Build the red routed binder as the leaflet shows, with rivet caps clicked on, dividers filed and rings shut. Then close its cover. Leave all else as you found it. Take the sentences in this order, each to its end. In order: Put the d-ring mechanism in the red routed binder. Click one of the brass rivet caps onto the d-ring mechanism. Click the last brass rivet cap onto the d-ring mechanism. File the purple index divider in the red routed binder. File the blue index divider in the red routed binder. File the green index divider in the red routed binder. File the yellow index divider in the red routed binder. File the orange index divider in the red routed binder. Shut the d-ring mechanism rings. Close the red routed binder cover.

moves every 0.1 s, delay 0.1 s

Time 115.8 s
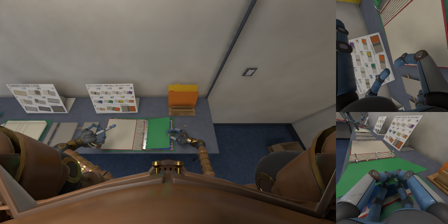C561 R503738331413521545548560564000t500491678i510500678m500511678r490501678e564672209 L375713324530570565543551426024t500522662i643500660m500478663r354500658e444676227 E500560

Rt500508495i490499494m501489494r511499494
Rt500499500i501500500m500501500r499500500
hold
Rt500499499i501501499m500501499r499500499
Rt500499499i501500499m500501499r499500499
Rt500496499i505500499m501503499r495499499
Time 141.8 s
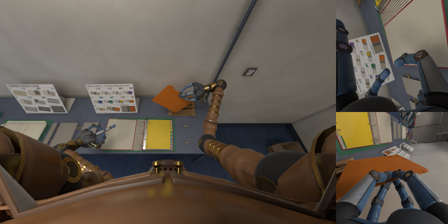C561 R526679381407537503480445581001t500491678i510501678m500512678r490501679e559669281 L375713323530570565543551426024t500522662i643500660m500478663r354500658e443676225 E500560

R486512466481513509500
R487515466481513508500
R487517467481512508500i463498469m500463470r540498467
R486521467481512508500
R485523466481513508500
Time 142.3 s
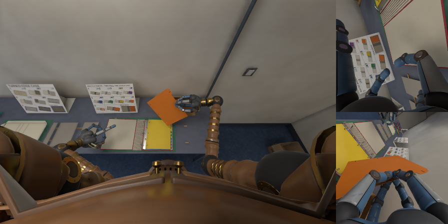C561 R518687364405528514508478597001t500491678i510500678m500511678r490501679e564676252 L375713323530570565543551426024t500522662i643500660m500478663r354500658e444676226 E500560

R486524465481513508500
R486526465481513508500
R487529466481513508500
R487530466481513507500
R487532469482513507500
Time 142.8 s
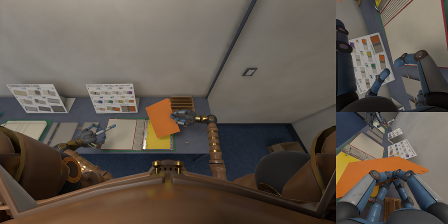C561 R510702346407523528532517593001t500491678i510500678m500511678r490501679e572675223 L375713324530570565543551426024t500522662i643500660m500478663r354500658e443676226 E500560

R488533471482513507500
R489533472481514507500
R491533474481514506500
R493531480484512505500
R496528486487509504500
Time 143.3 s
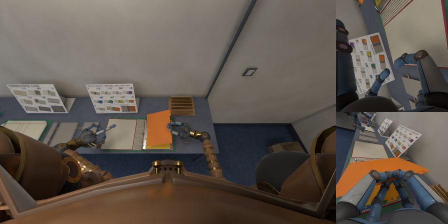C561 R504720334413525543549550571001t500491678i510500678m500511678r490501679e574670205 L375713324530570565543551426024t500522662i643500660m500478663r354500658e444676227 E500560

R497523492492505503500
R499518497
R500509499
hold
Rt501527480i463499470r540497467
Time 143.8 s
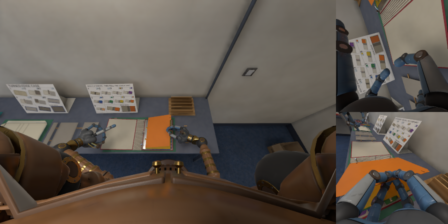C561 R503728332414525545551557565001t500491678i510500678m500511678r490501679e573670204 L375713324530570565543551426024t500522662i643500660m500478663r354500658e444676227 E500560

hold
R500500499
R500501499
R499502499499500499500
R498503498t501527480
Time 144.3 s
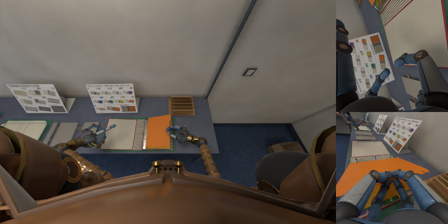C561 R503729332414527545551557565001t500491678i510500678m500511678r490501679e573670205 L375713324530570565543551426024t500522662i643500660m500478663r354500658e444676227 E500560

R498503498499500500500t501527480
R499504498t501527480
R500505499t501527480r540496466
R501505499t501527480
R502505499500500501500t501527480
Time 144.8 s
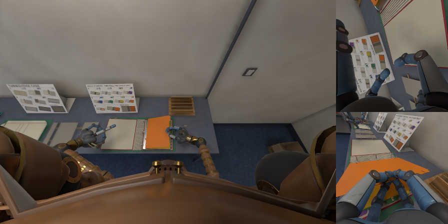C561 R502731331415527544551557564001t500491678i510500678m500511678r490501679e573670205 L375713324530570565543551426024t500522662i643500660m500478663r354500658e444676227 E500560

R502507499500500502500t502527480
R501508499500500502500t502527480
R501508500500500502500t502527480
R502508500500500503500t502527480
R503509499500500503500t502527480
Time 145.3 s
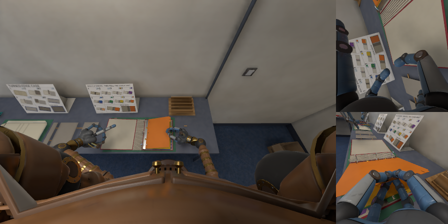C561 R502736331413524544549559564001t500491678i510500678m500511678r490501678e571671208 L375713324530570565543551426024t500522662i643500660m500478663r354500658e444676227 E500560

R503509498500500503500t502527480
R502505499t502527480
Rt502527480
Rt502527480
Rt502527480
Rt502527480 Lt500501501
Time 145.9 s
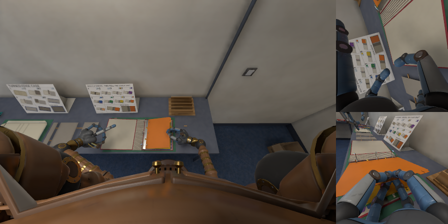C561 R503738331413521544547560564001t500491678i510500678m500511678r490501678e571672210 L375713324530570565543551426024t500522663i643500660m500478663r354500658e444676227 E500560

Rt502527480 Lt500511508i499500501m500489508r505500504
Rt502527480i463499471 Lt500536518i487500509m500462519r516500512
Rt502527480m499463471 Lt500562519i476500515m500436519r528500518
Rt502527480 Lt500571509i471500516m500431509r531500517
Rt502527480 Li478500510m500444498
Rt502528479m499464471r540496466 Lt500529495
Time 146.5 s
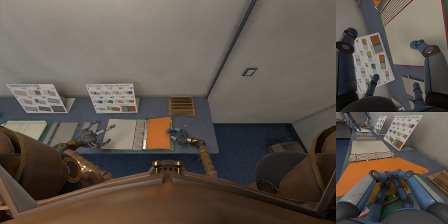C561 R503738331413522544547560564001t500491678i510500678m500511678r490501679e571672210 L375713324530570565543551426174t500598682i615500677m500405682r386500677e444676227 E500560

Rt502528479 Li495500502
Rt502528479
Rt502527480 Lt500503499
Rt502527480 Lt500501499
Rt502521485i471499479m499472479r532497476 L502500499t500494500i497500500m500502500r504500501
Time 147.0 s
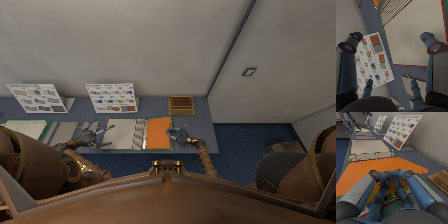C561 R503738331413522544547560564001t500491678i510500678m500511678r490501679e571672210 L375713324530570565543551426195t500611679i610500679m500391679r390500678e444676227 E500560

Rt501508496i489500494m500490494r512499493 L508503500497498497500t500487500i491500500m500508500r509500500
R501500499500500499500t500499500i501500500m500501500r499500500 L515506501494497493500t500488500i488500500m500511500r513500500
R501504499497500495500t500499500i501500500m500501500r499500500 L517507502494497492500t500491500i489500500m500511500r511500500
R502507499495500490500t500501499i499500499m500499499r501500499 L517507502494496492500t500494500i489500500m500510499r511500500
R503507499494500487500t500501499i499500499m500499499r501499499 L517507502493496492500t500495500i489500500m500510500r512500500
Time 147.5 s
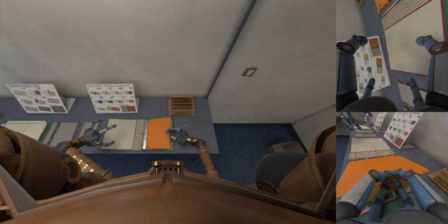C561 R504740331415530543552559562007t500488679i512500679m499514679r487502680e572671209 L382717325535572560553538424171t500595679i595500679m500405679r405500679e444676226 E500560

R504506499494500487500t500499499i501500499m501500499r500499499e511498497 L516507501493497493500t500495500i489500500m500511500r512500500
R509504498496500491500t500492499i508500499m501507499r492499498 L516507502494497493500t500495500i489500500m500511500r511500500
R513502496498500496500t500484499i513500500m501515499r485498498 L517507502494497492500t500493500i489500500m500511500r512500500
R516501495t500480498i518500500m501523499r478498498 L518507502493497492500t500492500i489500500m500511500r512500500
R515499495t500486500m501516501r485499501 L518507502493497492500t500492500i489500500m500511500r512500500
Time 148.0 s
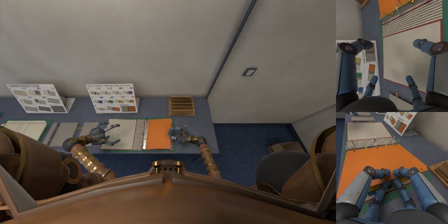C561 R509743330420544541560555558033t500474678i523500678m500526677r475500677e575670207 L391721326542574553562519424145t500585679i579500679m500421679r423500679e444676226 E500560

R515493495t500494501m500507501r490499501 L517508502494497492500t500491500i488500500m500511500r512500500
R515486494i504500501m500499502r497500502 L516508501494496492500t500491500i488500500m500512500r512500500
R515480494t500501501m500497501r500500501 L517507501494496492500t500491500i488500500m500512500r512500500
R515477496501500499500r502500500 L517507501493497493500t500491500i488500500m500512500r512500500
R516477497504498494500 L517508502493497493500t500489500i488500500m500512500r512500500
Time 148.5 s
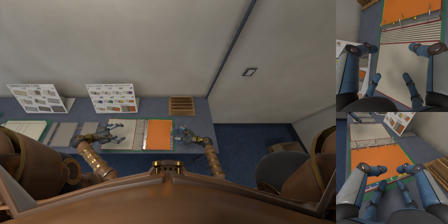C561 R517735328421545541561554558045t500468679i532500679m500532679r466500679e577668201 L401726327549573547569500428115t500572679i562500679m500438679r440500679e444676226 E500560

R518477497507497489500r502500500 L517508503494497492500t500488500i488500500m500512500r512500500
R522480497508496486500 L517508503494497492500t500488500i487500500m500513500r512500500
R526484497509496486500 L517507502494497492500t500488500i487500500m500513500r512500500
R530487497509496486500 L517507502493496492500t500488500i487500500m500513500r512500500
R533488497509497486500 L516508502493496492500t500488500i487500500m500513500r513500500
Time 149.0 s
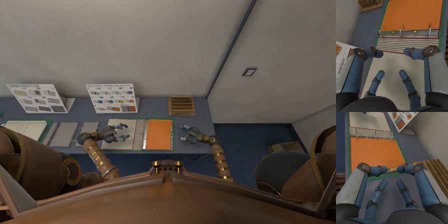C561 R531726326431558544567528569044t500468679i532500679m500532679r468500679e581664194 L411731329558571541572480434078t500553679i543500679m500456679r457500679e444676227 E500560

R534489496509497486500e511491487 L516507502494497493500t500488500i487500500m500513500r513500500
R534491496509496486500 L517507502494497492500t500488500i487500500m500513500r513500500
R534492497509496486500 L517508502493496492500t500488500i486500500m500514500r513500500
R534491497509497486500 L518509502493496492500t500495500i493500499m500507499r506500499
R535491496509497486500 L521510503492496490500t500495500i493500499m500507499r507500499
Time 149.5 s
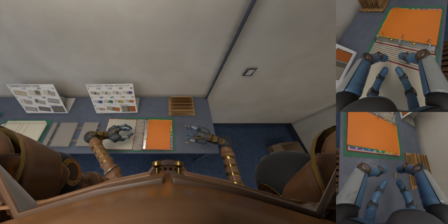C561 R550721325445567550565497576044t500468679i532500679m500532679r468500679e586659187 L420735331565566536572460443042t500536679i525500680m500474680r475500679e444676229 E500560

R536491495509497486500 L524512503491495489500t500495500i493500499m500507499r506500499
R535491495509497486500 L523512502492496491500i495500500m500505500
R534492495509497486500e510488486 L520511500495497494500t500494500i495500500m500505500r505500500
R534492495509497485500e511487486 L518511499498498497500t500494500i495500500m500505500r505500500
R534491496509497485500 L516510499t500494500i495500500m500505500r505500500
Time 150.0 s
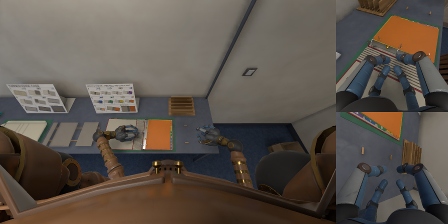C561 R571716323460571558555467577044t500468679i532500679m500532679r468500679e591653179 L433742332572561533568444454028t500529679i518500679m500481679r482500679e444676229 E500560

R535491497509497486500 L509506499t500494500i494500500m500506500r505500500
R532492496508497487500 Lt500494500i494500500m500506500r505500500
R519494497505498492500 Lt500494500i494500500m500506500r505500500
R505498499502500497500 Lt500494499i494500499m500506499r506500499
Lt500494499i494500499m500507499r506500499
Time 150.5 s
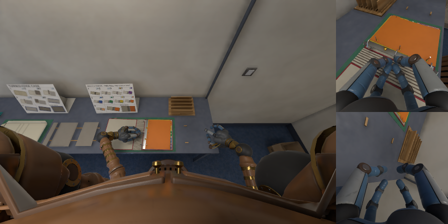C560 R584713322470570565544450575044t500468679i532500679m500532679r468500679e594648174 L435743332572561533568444453012t500519679i511501680m500488680r488501680e445676228 E500560

Lt500494500r506499500
Lr505499499
Lt500495500
Lt500493499r505499498
R499500499 Lt500493499i495499498
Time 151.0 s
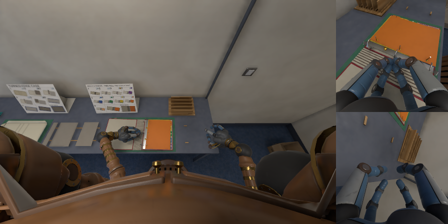C561 R584713322471570565544450574044t500468679i532500679m500532679r468500679e593648174 L435744332572561533568444453006t500514680i511501681m500488681r490501681e445676228 E500560

Lt500492499
Lt500494497i490500495m500511495r510500495
Lt500485491i477500486m500524486r523500486
Lt500479486i469500479m500532478r531500479
Lt500469477i456500463m500546462r544500463
L503501500
L508503500t500470478
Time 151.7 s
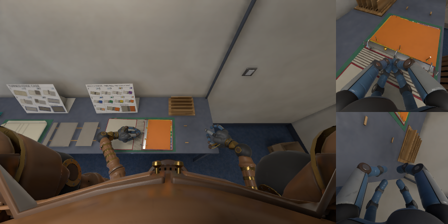C561 R584713322471570565544450574044t500468679i532500679m500532679r468500679e593648174 L435744332572561533569444453001t500510679i508500680m500490681r492500680e445676228 E500560

L511503499
L509501500
L507500500
L508500500
L508501500
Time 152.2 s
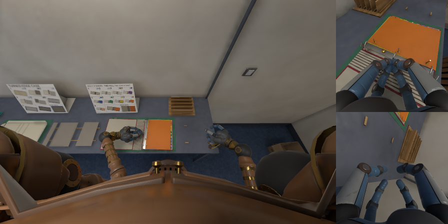C560 R584713322471570565544450574044t500468679i532500679m500532679r468500679e593648175 L439744332572561533568444453000t500510679i508500680m500490681r492500680e446676226 E500560

L508501501
L508502499
L509502499
L508503499t500474482i457500473m500546471r545500472
Lt500477485i462500478m500541476r539500477
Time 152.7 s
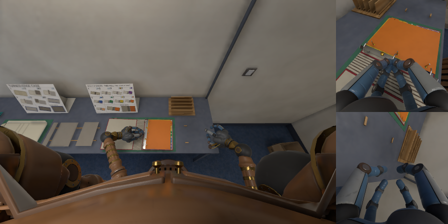C560 R584713322471570565544450574044t500468679i532500679m500532679r468500679e594648175 L442744332572561534569444453000t500510679i508500680m500490681r492500680e447675224 E500560

Lt500480488i467500482m500535481r532501482
Lt500482489i475499481m500527480r525500482
Lt500483490i478499483m500524482r521499483
Lt500484490i480499484m500522483r519499484
L494498499t500480488i474499480m500529479r526499480
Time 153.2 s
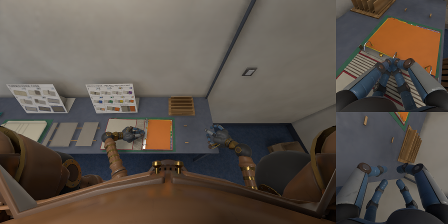C561 R584713322471570565544450574044t500468679i532500679m500532679r468500679e593648174 L443745332572561533568444453003t500512680i507502680m500489682r492500681e447675224 E500560

L482495499t500480488i474499481m500531479r528500480
L467492494500499500500t500482489i476499483m500528481r525500483
L457490486500496500500t500490494i488500491m500517489r513500490
L451489480500493500500t500499498i500500497m500504495r500500497
L450488478500493500500t500506499i509500499m500495497r491501499
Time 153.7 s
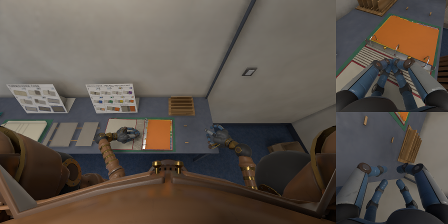C561 R584713322471570565544450574044t500468679i532500679m500532679r468500679e593648174 L428741328571561537571444456004t500511680i508500679m500488682r491499680e445676226 E500560

L451489478500493500500t500502499i505500499m500499497r496501499
L452489479499493500500t500506499i509500500m500495498r492500500
L453491478499493500500t500503500i504500501m500497500r496500500
L453495477500492500500t500508500i509500500m500491500r491500500
L456499476500488500500t500504500i504500500m500495500r495500500
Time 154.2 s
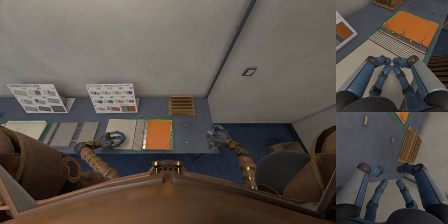C560 R584713322471570565544450574044t500468679i532500679m500532679r468500679e593648174 L401735316565560546576444467015t500518679i517500679m500483678r483500678e442676231 E500560

L462501476499480500500t500507500i508500500m500492500r492500500
L466503475499474500500t500503501i504500501m500496501r496500501
L468505473499472501500t500505501i506500501m500495501r495500501
L476504479500478501500t500503500
L490502490500489501500r497500500e513498497
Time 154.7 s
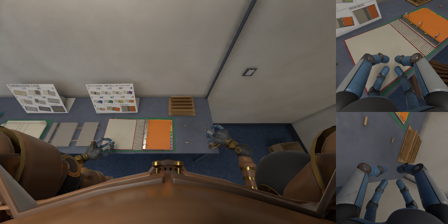C560 R584713322471570565544450574044t500468679i532500679m500532679r468500679e593648175 L380737303541561568583444501031t500525679i525500679m500475679r475500679e449675224 E500560

Li501500500e507500505
L499501501500499500500m500499500
Le502501506
L497501497500497500500t500501500i501500500m500498500r499500500
L489503488500489500500
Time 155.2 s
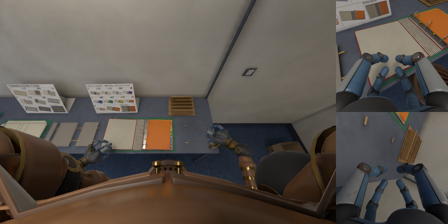C561 R584713322471570565544450574044t500468679i532500679m500532679r468500679e594648174 L378737302536561571583444506034t500527679i527500679m500473679r473500679e452675226 E500560

L482505480500483500500t500501500e516497497
L477505476500478501500t500502500i502500500m500498500r498500500e520497500
L473505476499474501500
L478508481499478500500
L487511491500486500500
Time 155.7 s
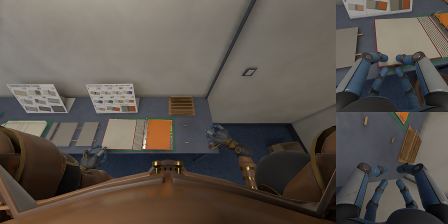C560 R584713322471570565544450574044t500468679i532500679m500532679r468500679e593648175 L365740292508562578575444537039t500529679i529500679m500471679r471500679e461674225 E500560

L494514500500493501500
L497515505
L499512505
hold
hold
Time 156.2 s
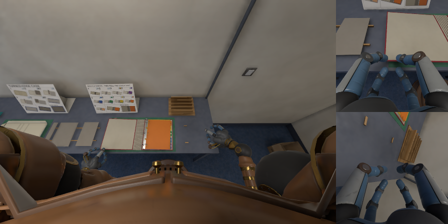C560 R584713322471570565544450574044t500468679i532500679m500532679r468500679e593648174 L363747292501562579571445543040t500530679i529500679m500470679r470500679e461674226 E500560

hold
L500503505
L500505510
L500505511
L500505509
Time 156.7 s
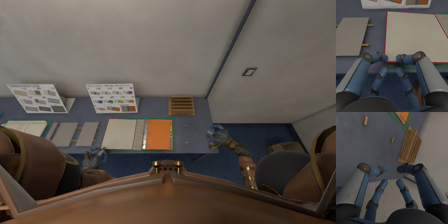C560 R584713322471570565544450574044t500468679i532500679m500532679r468500679e593648175 L363748295501562579572445543040t500530679i529500679m500470679r470500679e460674226 E500560

L500503507
L500501506501500499500
L501498504504500500500
L501496501508500500500r498499501
L502495499512500500500r498501501
